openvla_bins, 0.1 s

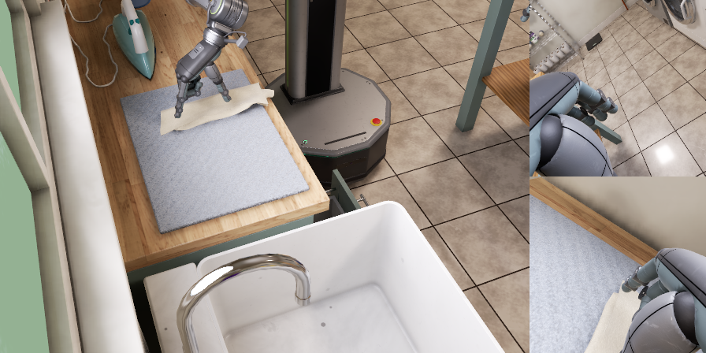R -161 -184 1477, 9 78 62, -89 34 -30, 84, tips 18 -13 147, 18 124 148, 8 52 89, -12 48 79, -25 46 71. L 730 -387 1518, 3 68 74, -34 -68 64, 114, tips 18 13 147, 25 -124 148, 5 -124 149, -15 -125 145, -33 -123 122. Camera 1879, -3 -68 -73

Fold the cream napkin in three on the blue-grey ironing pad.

130 124 128 129 116 120 187 128 128 128 128 128 128 128 128 128 128 128 128 128 128 128 128 128 128 128 128 128 255 128 128 128 128 128 128 128 128 128 128 128 128 128 128 128
